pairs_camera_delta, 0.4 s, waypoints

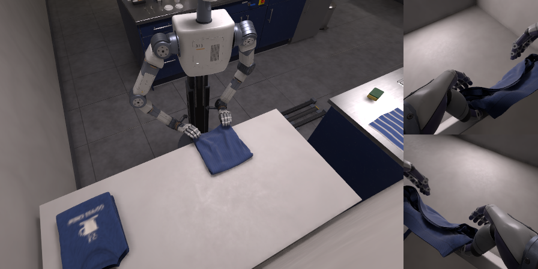R -28 15 1409, 70 71 -6, 28 -34 -90, 66, tips 15 6 125, 21 87 125, 4 88 126, -13 85 122, -28 87 109. L 147 -57 1464, 9 97 -24, -3 24 97, 65, tips 15 -7 124, 21 -87 125, 4 -87 125, -13 -87 122, -28 -89 109. Base. Camera 1183, 0 -59 -81

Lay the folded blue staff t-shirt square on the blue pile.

R: position x=-1 y=-4 z=-3 grip=-11 thumb thumb_x=+0 thumb_y=+5 thumb_z=+0 index index_x=+0 index_y=-6 index_z=+0 middle middle_x=+0 middle_y=-5 middle_z=+0 ring ring_x=+0 ring_y=-4 ring_z=+0 little little_x=+0 little_y=-4 little_z=+0 | L: position x=-1 y=-4 z=-4 grip=-9 thumb thumb_x=+0 thumb_y=-4 thumb_z=+0 index index_x=+0 index_y=+6 index_z=+0 middle middle_x=+0 middle_y=+4 middle_z=+0 ring ring_x=+0 ring_y=+5 ring_z=+0 little little_x=+0 little_y=+6 little_z=+0 | base forward=+0 left=+0 turn_left=+0.0
